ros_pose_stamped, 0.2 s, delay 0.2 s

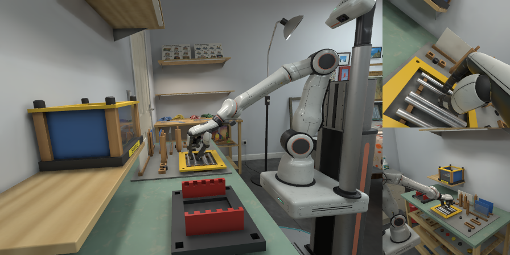R 528 -61 39, 23 0 -97, 97 -1 23, 0, tips 22 54 176, 23 81 178, 9 63 90, -14 60 80, -31 59 72. Base. Camera 599 813 342, -7 -98 -18, -100 8 -5
pose: {position: {x: 0.5284, y: -0.0614, z: 0.0389}, orientation: {x: 0.705, y: 0.699, z: 0.082, w: 0.083}}
gripper: {position: 0.0000}
thumb: {thumb_x: 0.0216, thumb_y: 0.0537, thumb_z: 0.1760}
index: {index_x: 0.0227, index_y: 0.0809, index_z: 0.1779}
middle: {middle_x: 0.0094, middle_y: 0.0633, middle_z: 0.0903}
ring: {ring_x: -0.0138, ring_y: 0.0598, ring_z: 0.0801}
little: {little_x: -0.0310, little_y: 0.0593, little_z: 0.0723}
base: {forward: 0.0000, left: 0.0000, turn_left: 0.000}

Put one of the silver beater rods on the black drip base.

pose: {position: {x: 0.5286, y: -0.0622, z: 0.0507}, orientation: {x: 0.705, y: 0.699, z: 0.082, w: 0.083}}
thumb: {thumb_x: 0.0225, thumb_y: 0.0619, thumb_z: 0.1735}
index: {index_x: 0.0245, index_y: 0.0732, index_z: 0.1750}
middle: {middle_x: 0.0093, middle_y: 0.0645, middle_z: 0.0890}
ring: {ring_x: -0.0141, ring_y: 0.0605, ring_z: 0.0797}
little: {little_x: -0.0303, little_y: 0.0589, little_z: 0.0726}
